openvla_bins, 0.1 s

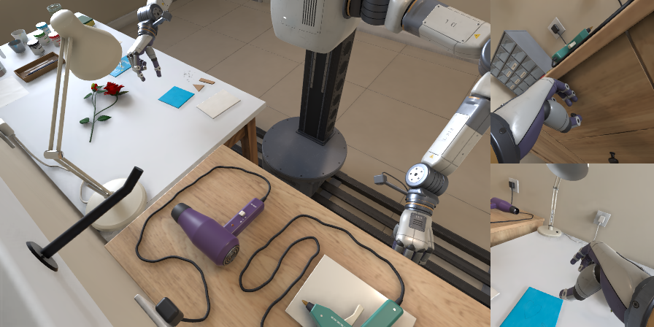R -341 -311 1028, 23 91 34, -56 41 -72, 42, tips 12 2 125, 15 75 125, 6 44 75, -10 40 66, -21 39 60. L 365 246 714, -15 91 39, 41 -30 86, 28, tips 15 -24 124, 23 -68 126, 6 -66 124, -10 -40 66, -21 -39 60. Base. Camera 1445, -8 -62 -78

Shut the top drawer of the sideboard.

128 128 128 128 128 128 112 128 128 128 128 128 128 128 128 128 128 128 128 128 128 128 129 126 129 128 128 128 126 128 132 128 128 123 127 128 122 128 128 128 128 128 128 128 128 128 128
